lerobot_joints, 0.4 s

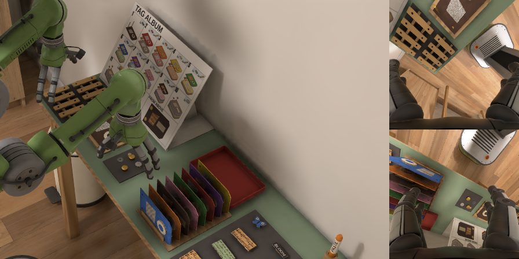R joints -11 -31 76 64 126 141 14, 430 -127 169, -1 0 -100, -55 84 1, 126, tips 18 -74 147, 18 74 147, -18 74 147, -18 -74 147. L joints 13 -29 57 85 61 -149 97, 395 269 151, 0 0 -100, -67 -74 0, 126, tips 18 100 127, 18 -101 129, -18 -101 129, -18 101 129. Torso joints 793. Base. Camera -11 -1001 1239, 43 58 -70, 84 -53 8
{"right_j1.pos": -11.2, "right_j2.pos": -31.1, "right_j3.pos": 75.8, "right_j4.pos": 64.3, "right_j5.pos": 125.7, "right_j6.pos": 140.9, "right_j7.pos": 13.6, "right_grip.pos": 100, "right_thumb_x.pos": 18.4, "right_thumb_y.pos": -73.8, "right_thumb_z.pos": 146.7, "right_index_x.pos": 18.4, "right_index_y.pos": 73.7, "right_index_z.pos": 146.7, "right_middle_x.pos": -18.4, "right_middle_y.pos": 73.7, "right_middle_z.pos": 146.7, "right_ring_x.pos": -18.4, "right_ring_y.pos": -73.7, "right_ring_z.pos": 146.7, "left_j1.pos": 12.6, "left_j2.pos": -29.4, "left_j3.pos": 57.3, "left_j4.pos": 85.3, "left_j5.pos": 61.1, "left_j6.pos": -149.5, "left_j7.pos": 96.8, "left_grip.pos": 100, "left_thumb_x.pos": 18.4, "left_thumb_y.pos": 100.5, "left_thumb_z.pos": 127.3, "left_index_x.pos": 18.4, "left_index_y.pos": -101.3, "left_index_z.pos": 129.2, "left_middle_x.pos": -18.4, "left_middle_y.pos": -101.3, "left_middle_z.pos": 129.2, "left_ring_x.pos": -18.4, "left_ring_y.pos": 101.3, "left_ring_z.pos": 129.2, "t1.pos": 792.8, "forward.pos": 0.0, "left.pos": 0.0, "turn_left.pos": 0.0}

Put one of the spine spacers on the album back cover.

{"right_j1.pos": -2.3, "right_j2.pos": -11.3, "right_j3.pos": 73.3, "right_j4.pos": 43.4, "right_j5.pos": 130.8, "right_j6.pos": 133.5, "right_j7.pos": -19.7, "right_grip.pos": 100, "right_thumb_x.pos": 18.4, "right_thumb_y.pos": -73.8, "right_thumb_z.pos": 146.7, "right_index_x.pos": 18.4, "right_index_y.pos": 73.6, "right_index_z.pos": 146.7, "right_middle_x.pos": -18.4, "right_middle_y.pos": 73.6, "right_middle_z.pos": 146.7, "right_ring_x.pos": -18.4, "right_ring_y.pos": -73.6, "right_ring_z.pos": 146.7, "left_j1.pos": 11.1, "left_j2.pos": -23.9, "left_j3.pos": 53.5, "left_j4.pos": 83.9, "left_j5.pos": 61.8, "left_j6.pos": -149.8, "left_j7.pos": 63.3, "left_grip.pos": 100, "left_thumb_x.pos": 18.4, "left_thumb_y.pos": 101.5, "left_thumb_z.pos": 127.6, "left_index_x.pos": 18.4, "left_index_y.pos": -101.6, "left_index_z.pos": 129.0, "left_middle_x.pos": -18.4, "left_middle_y.pos": -101.6, "left_middle_z.pos": 129.0, "left_ring_x.pos": -18.4, "left_ring_y.pos": 101.6, "left_ring_z.pos": 129.0, "t1.pos": 792.9, "forward.pos": 0.2, "left.pos": -0.2, "turn_left.pos": 0.0}
